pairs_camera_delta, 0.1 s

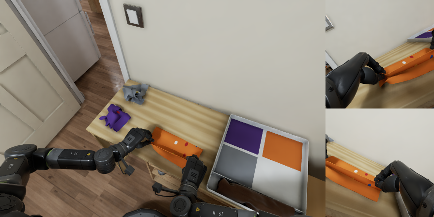R 111 216 736, 10 1 99, 40 -91 -3, 0, tips 16 42 125, 25 51 126, 7 46 125, -10 43 56, -22 41 51. L -56 140 801, 52 20 83, -41 91 4, 0, tips 15 -39 125, 25 -48 125, 7 -49 126, -10 -43 56, -22 -42 51. Base. Camera 1613, -5 -58 -81

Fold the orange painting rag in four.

R: position x=-7 y=+14 z=+4 rotation rx=+0.9 ry=+0.6 rz=+0.2 thumb thumb_x=+0 thumb_y=+13 thumb_z=-5 index index_x=-2 index_y=-7 index_z=-2 middle middle_x=-1 middle_y=-5 middle_z=-2 ring ring_x=+0 ring_y=+0 ring_z=+0 little little_x=+1 little_y=-1 little_z=+1 | L: position x=-6 y=+12 z=+4 rotation rx=+0.9 ry=+0.6 rz=+0.2 thumb thumb_x=+1 thumb_y=-16 thumb_z=-5 index index_x=-3 index_y=+6 index_z=-2 middle middle_x=-1 middle_y=+6 middle_z=-3 ring ring_x=+0 ring_y=+0 ring_z=+0 little little_x=+1 little_y=+0 little_z=+0 | base forward=+0 left=+0 turn_left=+0.0
